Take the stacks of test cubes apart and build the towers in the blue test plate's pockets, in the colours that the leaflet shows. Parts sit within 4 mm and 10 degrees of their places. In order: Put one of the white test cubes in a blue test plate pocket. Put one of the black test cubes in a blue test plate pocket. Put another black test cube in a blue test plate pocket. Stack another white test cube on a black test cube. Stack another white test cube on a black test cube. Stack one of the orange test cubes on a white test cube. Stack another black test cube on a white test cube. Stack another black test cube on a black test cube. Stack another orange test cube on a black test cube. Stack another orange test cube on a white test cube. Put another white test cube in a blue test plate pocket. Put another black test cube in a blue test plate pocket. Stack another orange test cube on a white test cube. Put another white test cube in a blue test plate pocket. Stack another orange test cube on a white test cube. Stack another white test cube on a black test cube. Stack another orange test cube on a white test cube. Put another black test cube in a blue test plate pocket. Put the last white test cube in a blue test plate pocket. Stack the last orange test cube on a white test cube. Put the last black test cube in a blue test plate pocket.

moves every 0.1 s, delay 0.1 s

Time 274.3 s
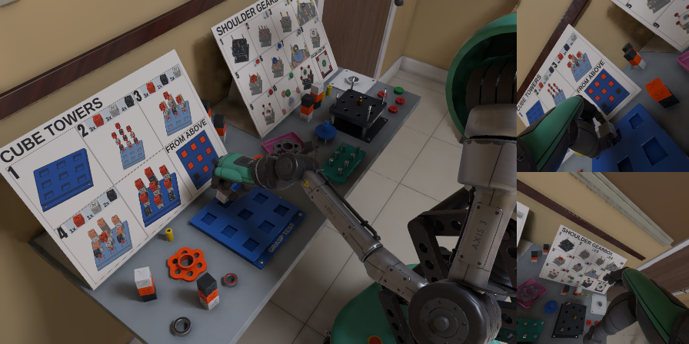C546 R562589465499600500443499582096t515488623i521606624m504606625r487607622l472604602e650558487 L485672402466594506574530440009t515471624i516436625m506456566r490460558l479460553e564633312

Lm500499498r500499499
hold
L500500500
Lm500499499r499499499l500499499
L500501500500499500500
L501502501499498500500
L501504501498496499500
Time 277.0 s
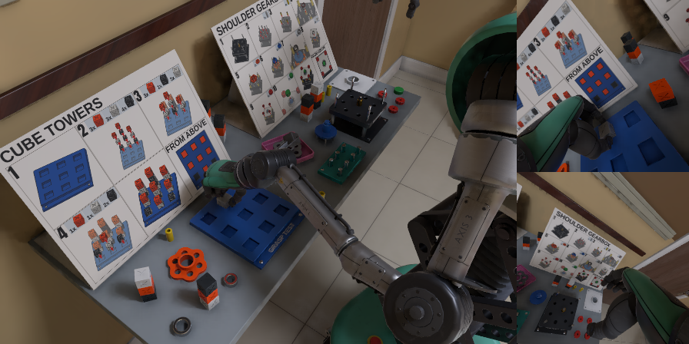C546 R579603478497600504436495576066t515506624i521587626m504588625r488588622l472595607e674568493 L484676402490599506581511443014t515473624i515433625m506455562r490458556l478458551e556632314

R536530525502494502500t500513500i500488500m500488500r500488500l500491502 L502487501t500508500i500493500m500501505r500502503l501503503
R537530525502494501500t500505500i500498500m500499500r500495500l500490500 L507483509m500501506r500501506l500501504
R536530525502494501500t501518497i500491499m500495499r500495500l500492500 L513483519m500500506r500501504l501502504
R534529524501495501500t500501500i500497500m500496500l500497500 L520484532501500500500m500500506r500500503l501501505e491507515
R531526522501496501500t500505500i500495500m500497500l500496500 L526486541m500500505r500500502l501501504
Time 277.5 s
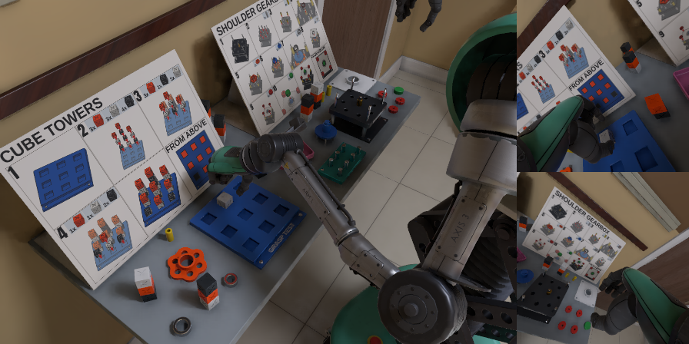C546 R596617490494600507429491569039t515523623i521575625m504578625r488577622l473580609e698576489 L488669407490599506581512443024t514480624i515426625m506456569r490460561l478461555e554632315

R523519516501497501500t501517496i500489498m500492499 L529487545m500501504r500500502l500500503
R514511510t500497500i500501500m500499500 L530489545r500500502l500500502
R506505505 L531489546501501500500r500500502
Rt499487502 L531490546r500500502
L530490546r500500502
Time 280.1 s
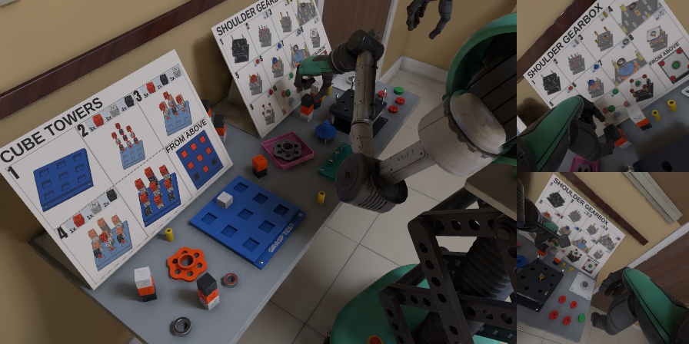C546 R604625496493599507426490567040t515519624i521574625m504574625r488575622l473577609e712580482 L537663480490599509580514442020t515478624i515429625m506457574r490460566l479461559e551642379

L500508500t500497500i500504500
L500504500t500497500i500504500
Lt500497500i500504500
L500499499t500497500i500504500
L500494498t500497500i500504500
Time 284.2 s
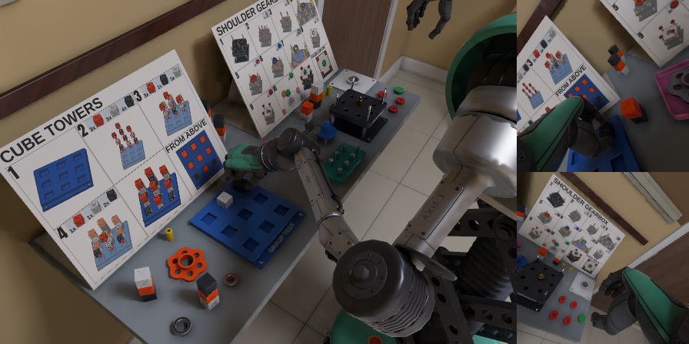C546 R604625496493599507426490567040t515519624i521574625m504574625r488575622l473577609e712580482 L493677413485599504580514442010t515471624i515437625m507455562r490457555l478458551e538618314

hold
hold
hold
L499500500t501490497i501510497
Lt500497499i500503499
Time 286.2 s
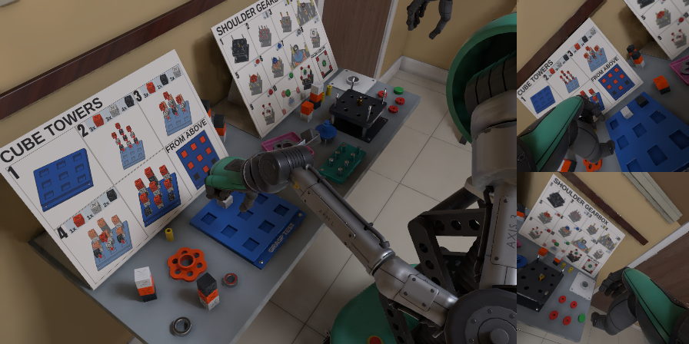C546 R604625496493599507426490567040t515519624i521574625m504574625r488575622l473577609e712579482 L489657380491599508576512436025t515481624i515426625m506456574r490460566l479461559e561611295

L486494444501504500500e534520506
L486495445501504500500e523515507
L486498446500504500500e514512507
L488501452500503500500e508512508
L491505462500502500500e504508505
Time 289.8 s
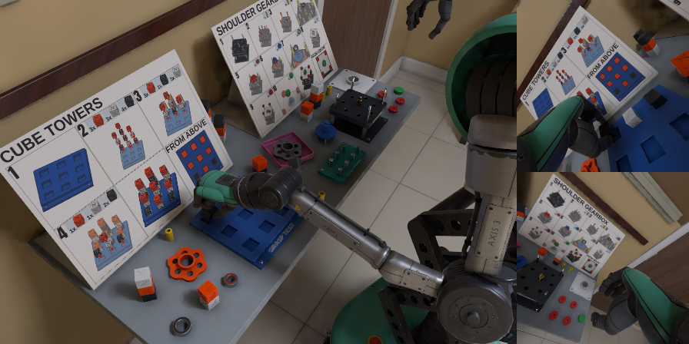C546 R604625496493599507426490567040t515519624i521574625m504574625r488575622l473577609e712580482 L477672390466594506575531441010t515471624i516436625m506456564r490459557l478459552e578643323

hold
Lt502487496i501512497r500498499
hold
hold
L499501500498497498500
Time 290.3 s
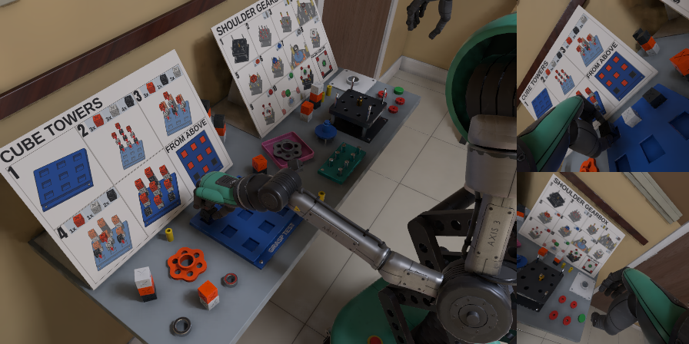C546 R604625496493599507426490567040t515519624i521574625m504574625r488575622l473577609e712580482 L477673390466594506574531441010t516471624i515436625m506455563r490457556l478458551e578644323

L498503501497495495500
L498504501497496496500
L499503501
L502502500
L504501500500500499500
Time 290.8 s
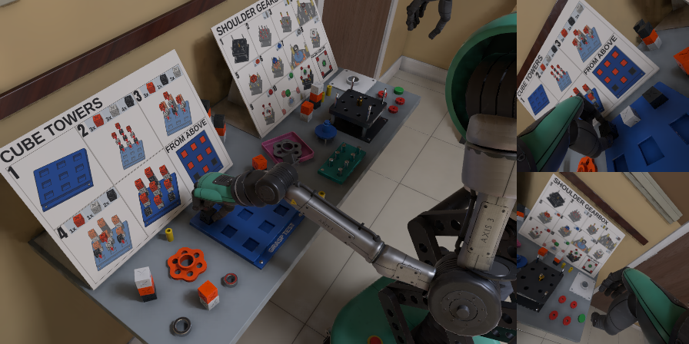C546 R604625496493599507426490567040t515519624i521574625m504574625r488575622l473577609e712580482 L477675391470595501578525443010t516471624i515436625m506455562r490457556l478458551e577645327

L502502500501500494500
L497503500502500489500
R500500500 L494504499502500485500
L493504498502500485500
L495503498502500489500
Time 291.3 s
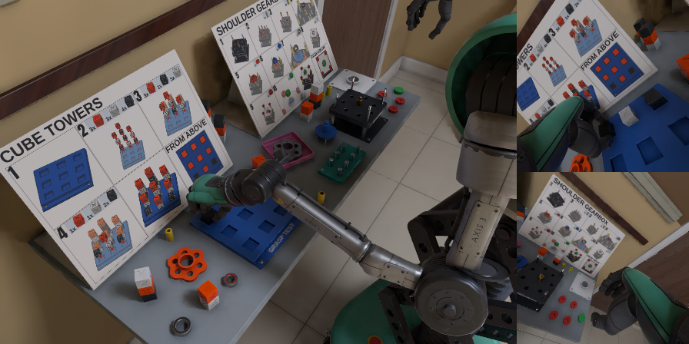C546 R604625496493599507426490567040t515519624i521574625m504574625r488575622l473577609e712580482 L476676391486599504581514444010t516470624i515435625m506455562r490457556l478458551e572645327

L498501499501500494500
hold
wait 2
Lt500494498i501507498
Lt500499500i500500501
Lt500501500i500499500
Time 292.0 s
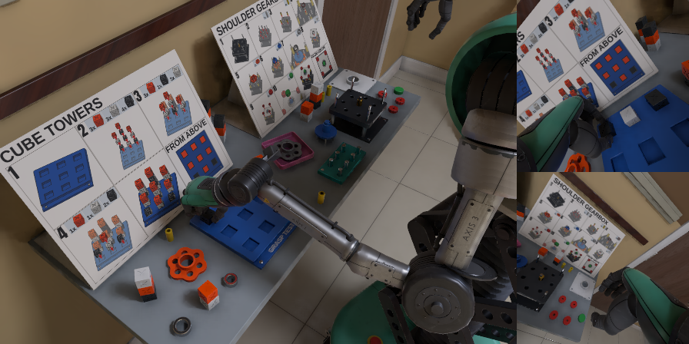C546 R604625496493599507426490567040t515519624i521574625m504574625r488575622l473577609e712580482 L476677390494600505582508444011t516471624i515435626m506455562r490457556l478458551e567644327

Lt500501500i500498500
L499499500t500502500i500498499
L499497500t500503500i500497500
L500491500t500508500i500493500m500501504r500502504l500501503
L502485502i500493500m500502507
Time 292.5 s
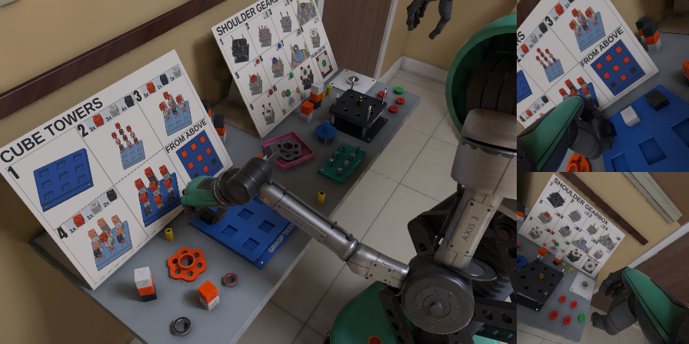C546 R604625496493599507426490567040t515519624i521574625m504574625r488575622l473577609e712580482 L476676390494600505582508444016t516474624i515432625m506455563r490457556l478458551e566644327

L507483511m500501508r500502507l501502506
L514484523m500501507r500500504l500501503
L523486535501501500500m500500505r500500504l500500503
L529488544t500501500l500500502
L532490548501501500500r500500502
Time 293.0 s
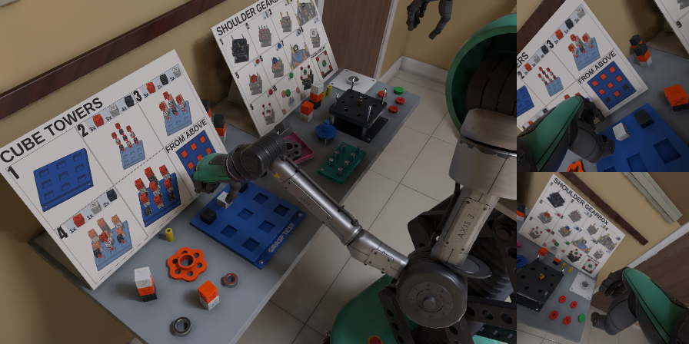C546 R604625496493599507426490567040t515519624i521574625m504574625r488575622l473577609e712580482 L483668401493600506582509443024t516480624i515425625m506457573r490459563l478460557e566645330

L532491549500502501500r500501503l501501502
L531492549m500500501r500500502
L531493549501502500500r500501501
L532493549501502500500l500500501
L532492549501502501500e497504527
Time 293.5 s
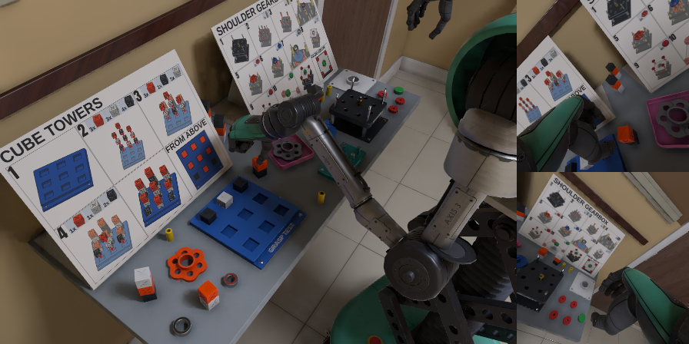C546 R604625496493599507426490567040t515519624i521574625m504574625r488575622l473577609e712580482 L501664429493600507580510441025t516481624i515425625m506457574r490460566l479461559e567650345

L532491549501502501500e491501525
L532492548e491500527
L532492548501502500500e487498528
L532492549502502500500e487497530
L531492549502502501500e485494532
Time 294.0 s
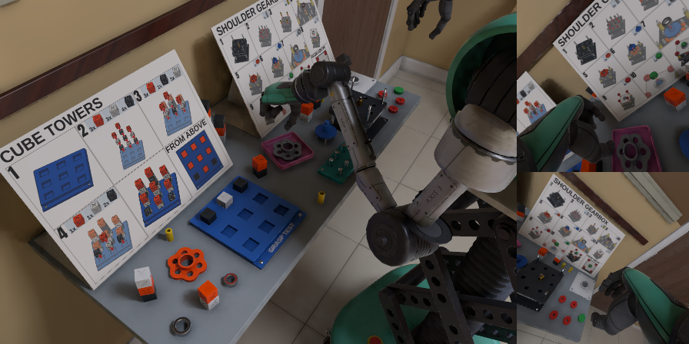C546 R604625496493599507426490567040t515519624i521574625m504574625r488575622l473577609e712580482 L518659454492599508578512438025t516481624i515425625m506457574r490460566l478461560e561649360

L532492549e484492534
L531492548501502501500e484489537
L531492549e483486538
L532492549501502500500e482481540
L531494547e483477540
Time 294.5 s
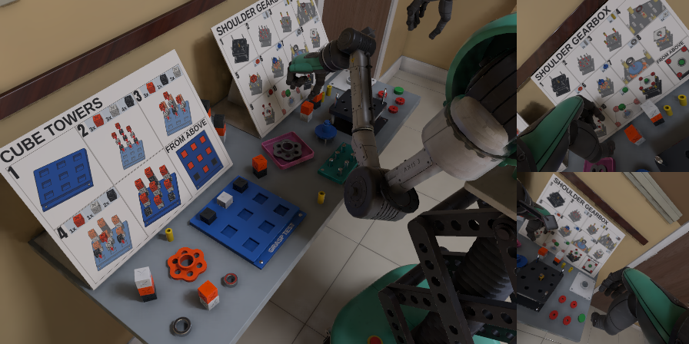C546 R604625496493599507426490567040t515519624i521574625m504574625r488575622l473577609e712580482 L533656477490599509576514437025t516481624i515425625m506457574r490460566l478461560e555645375

L528498542501501500500e487478536
L523503536e491480530
L514507522501501499500e494487517
L506508510t499500500e495494506
L502507502e497499499
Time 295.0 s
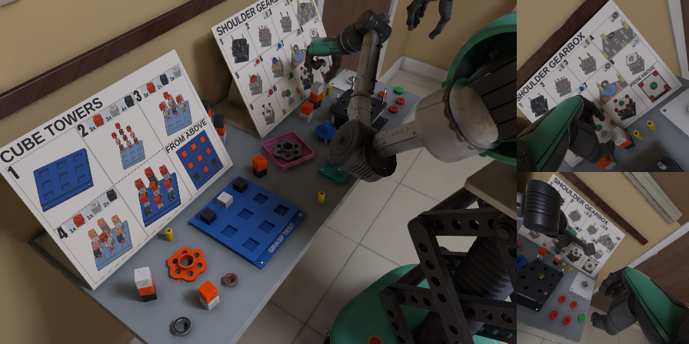C546 R604625496493599507426490567040t515519624i521574625m504574625r488575622l473577609e712579482 L544657495490599510575514436025t516481624i515425625m506457574r490460566l478461560e548634393

L500504500
hold
hold
hold
L500509499t500498500i499503500
L501517499t500496500i499505500
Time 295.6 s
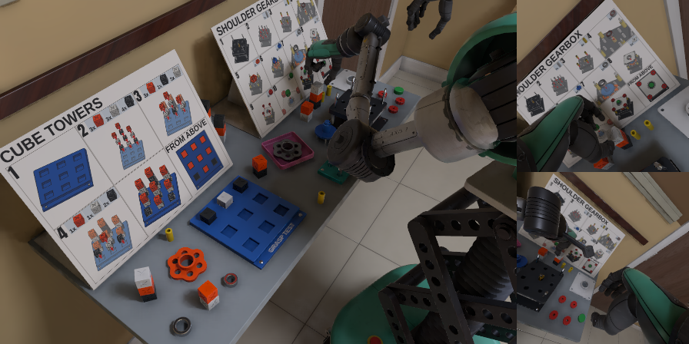C546 R604625496493599507426490567040t515519624i521574625m504574625r488575622l473577609e712580482 L545659495491599510575514436025t515481624i515425625m506457574r490460566l478461560e548634392

L501518499500500501500i500505500
L501513500t500496500i500505500
L500508500t500497500i500505500
L500504500t500497500i500505500
L500501500t500497500i500506500
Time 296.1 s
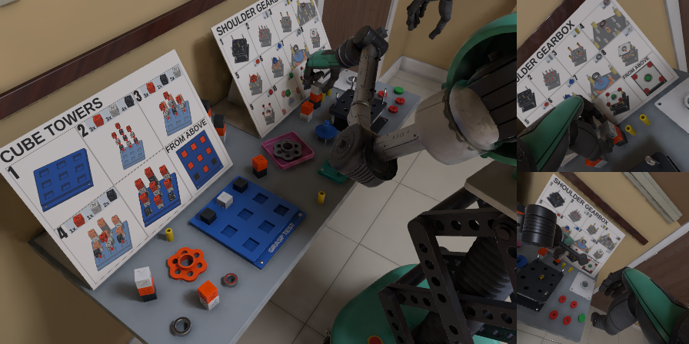C546 R604625496493599507426490567040t515519624i521574625m504574625r488575622l473577609e712580482 L545666495490599510575514436017t515476624i515431626m506457574r490460566l478461560e549636391

Lt500497500i500506500
Lt500497500i500506500
L500499500t500500501i500502499
L500493500t500494499i501507498m500500499r500500499l501500499
L499487498t501488497i502511496m500500497r500500497l501500497
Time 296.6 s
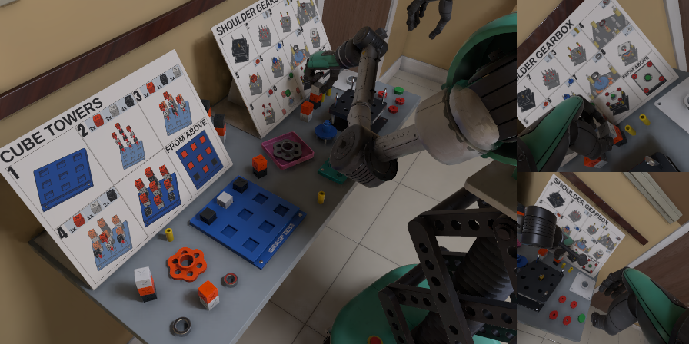C546 R604625496493599507426490567040t515519624i521574625m504574625r488575622l473577609e712580482 L545666495490599510575515436012t515474625i515437626m506457574r490460566l478461560e549636391

L495481491t501485496i502513496
L489481482500499500500m500500497r500500497
L481485469t501485496i502514496m500500497r500500497l500500497
L474493458m500500497e478503463
L470498453500499500500m500500497r500500497e477502454
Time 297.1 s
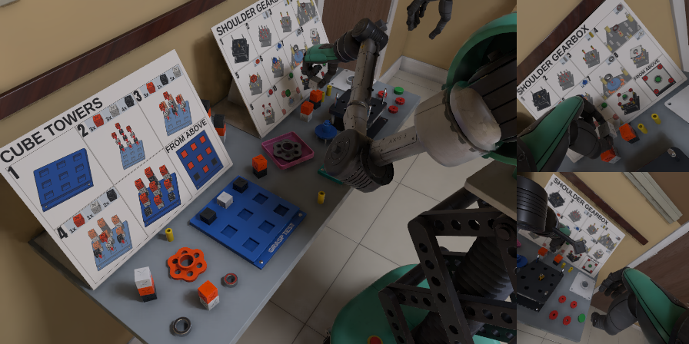C546 R604625496492599507426490567040t515519624i521574625m504574625r488575622l473577609e712580482 L540658488490599511575515436010t515473624i515438625m506457571r491460562l479461556e545636385

L469502451m500500497r500500497l501499498e480500451
L469504451499498500500e483497449
L469504451m500500497r499499498l500499498e484493448
L470504451500498500500e485489447
L470504450m500500497r499499499l500499498
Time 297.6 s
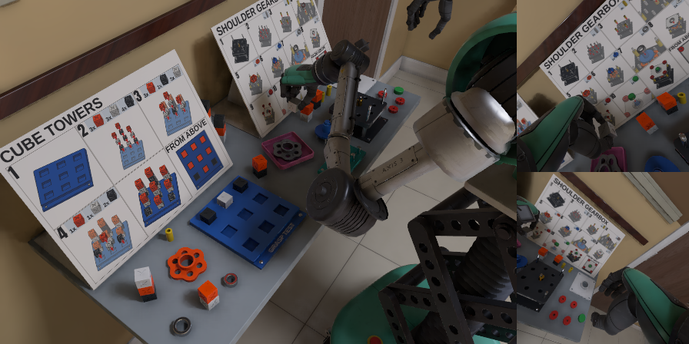C546 R604625496492599507426490567040t515519624i521574625m504574625r488575622l473577609e712579482 L523659460489599511577515438010t515473624i515438625m506456566r490460558l479460553e534634354

L469504451
L469504451499498500500m500499498r500499499l500499499
L469504451
L470504451
L471505453500499500500r500498499
